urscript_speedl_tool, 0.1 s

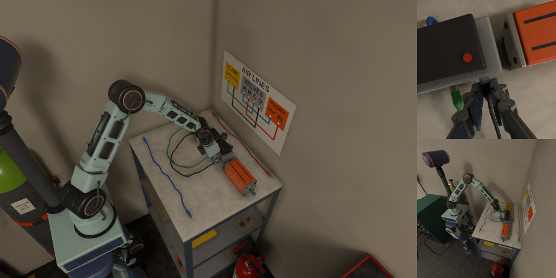R 60 1021 832, 26 95 16, 52 0 -85, 13. Base. Camera 1947, 2 72 69, 100 -2 0

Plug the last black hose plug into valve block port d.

speedl(in_tool([0.000, 0.000, 0.000, 0.00, 0.00, 0.00]), a=5)
rq_move(255)
set_base([0.000, 0.000, 0.00])
